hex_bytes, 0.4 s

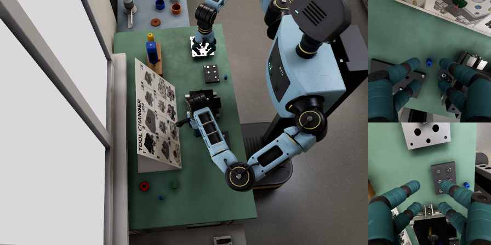R 66 1106 868, 0 100 0, 100 0 -8, 26, tips 19 -21 131, 19 21 131, -19 21 131, -19 -21 131. L 29 1170 500, 1 100 -1, -39 1 92, 26, tips 19 21 131, 19 -21 131, -19 -21 131, -19 21 131. Base. Camera 2106, -2 91 41, 100 2 0

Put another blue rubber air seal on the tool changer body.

800800800800800800C418008008008008008008008008008008008008067EF9D87E67F27F2C4B800800800800800800800800800800800800800800800
